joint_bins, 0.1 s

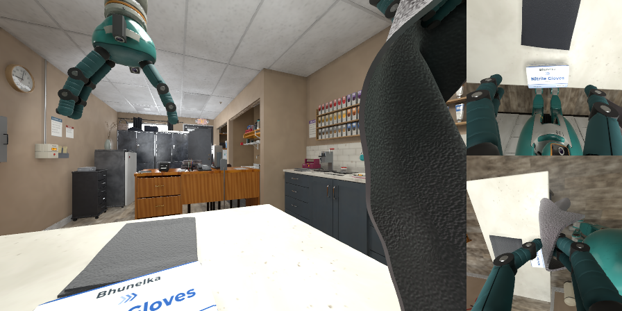R joints 133 95 -71 121 -51 109 62, 281 -276 1266, 19 -1 -98, -98 -1 -19, 0, tips 0 -10 146, 12 5 147, -12 9 147. L joints 117 38 -72 66 -72 106 -33, 504 53 1184, 0 0 -100, 0 -100 0, 126, tips 0 75 145, 12 -74 147, -12 -74 147. Torso joints 481. Head -20 0. Camera 192 -30 1109, 94 -33 0, -33 -94 0

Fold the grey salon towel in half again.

121 131 126 136 127 122 128 0 128 128 128 128 128 128 128 128 128 128 128 128 129 128 128 128 255 128 128 128 128 128 128 128 128 128 128 128 128
